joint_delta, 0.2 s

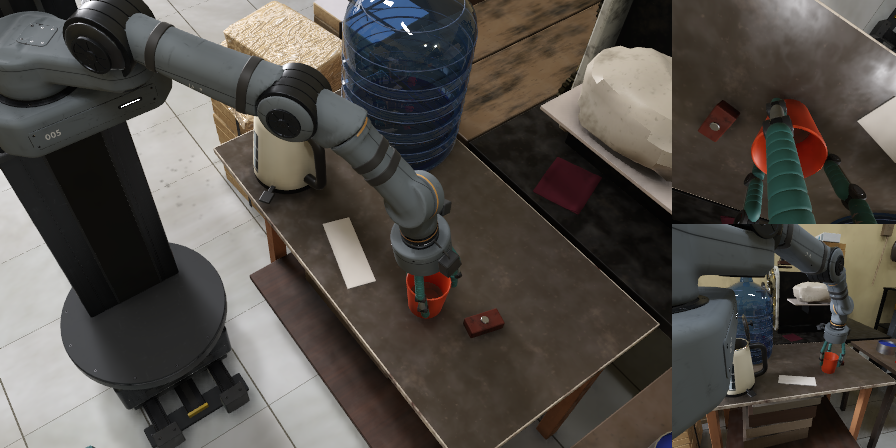R joints -44 8 93 42 0 41 37, 575 448 55, 7 19 -98, -33 -92 -20, 80. Torso joints 815. Base. Camera 1021 -68 1138, -50 34 -80, 56 83 0

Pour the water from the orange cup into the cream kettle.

R500500502499500498501489
